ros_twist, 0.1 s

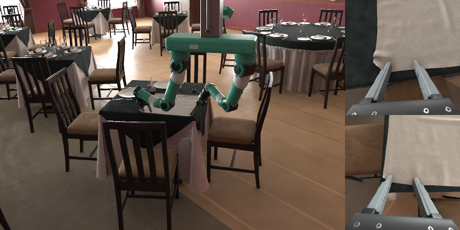R 245 192 761, -1 55 -84, 100 1 0, 49. L 188 535 761, 55 2 -84, 3 -100 0, 52. Base. Camera -1861 -416 1757, 85 31 -42, 33 -94 -4

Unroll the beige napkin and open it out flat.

right_twist: {linear: {x: -0.019, y: -0.001, z: -0.005}, angular: {x: 0.00, y: 0.00, z: 0.00}}
right_gripper: {position: 0.053}
left_twist: {linear: {x: -0.002, y: 0.020, z: 0.005}, angular: {x: 0.00, y: 0.00, z: 0.00}}
left_gripper: {position: 0.058}
cmd_vel: {linear: {x: 0.000, y: 0.000}, angular: {z: 0.00}}
